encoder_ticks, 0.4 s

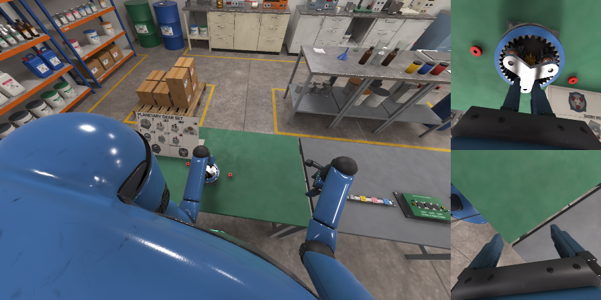R joints -4 21 94 3 -112 97, 561 -170 210, 6 6 -100, 100 -2 6, 94. L joints 24 -5 109 0 -87 0, 432 373 115, 26 13 -96, -40 91 1, 23. Torso joints 811. Base. Camera 92 39 907, 50 31 -81, 53 -85 0
2003,2289,3119,2086,779,3147,94,2319,1988,3286,2042,1061,2046,23,811,0,0,2048

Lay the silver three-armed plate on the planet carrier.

2003,2288,3119,2086,779,3147,94,2321,1987,3268,2046,1082,2045,18,811,0,0,2048
